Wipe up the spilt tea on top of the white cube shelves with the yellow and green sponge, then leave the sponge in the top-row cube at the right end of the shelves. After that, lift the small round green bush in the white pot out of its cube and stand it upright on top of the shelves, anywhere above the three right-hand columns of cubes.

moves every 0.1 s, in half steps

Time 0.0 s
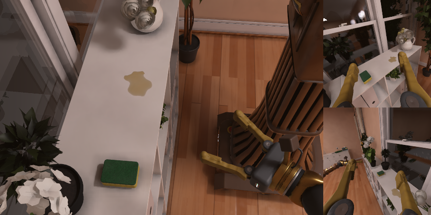C558 R529594434447507416422536552100e591587549 L520640327425508565565496576100e638654299

R504500499 L504498499
L490502507501500502500
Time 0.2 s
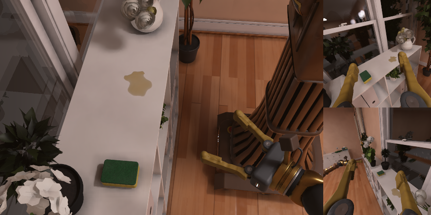C558 R529594434447507416422536552100e591587550 L520640327425508565565496576100e638653299

L469508514502498503500
L439518525505494504500
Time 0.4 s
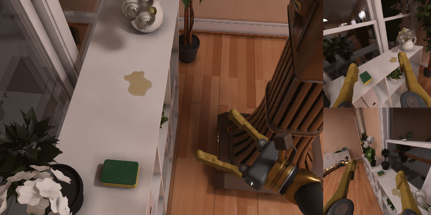C558 R529594434447507416422536552100e591587550 L516641329424507565565497576100e636653299

L417526531506488505500
L399534533506482505500e393490475
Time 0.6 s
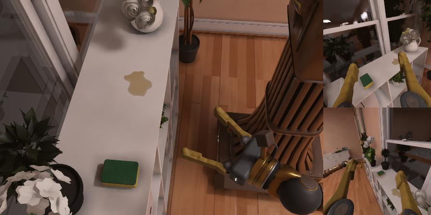C558 R529594434447507416422536552100e591587550 L508644332422504563562496578100e631653297

L391540529507474503500e385488477
L394542519504468499500
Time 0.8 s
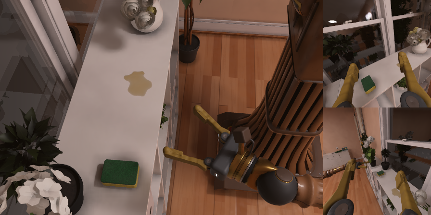C558 R529594434447507416422536552100e591587550 L500646334419502559558495581100e624653296

L405542507504462495500
R504498499 L426538491502458492500
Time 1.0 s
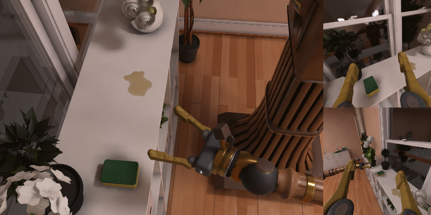C558 R528594434447507416422536552100e591587550 L489651335412503547547493588100e617651294

L446534479501456487500
L464528469501456484500
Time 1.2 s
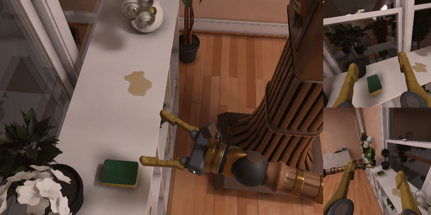C558 R529594434447507416422536552100e591587550 L484654333407506536535491593100e613646292

L476524465503456483500
L482524464501458480500
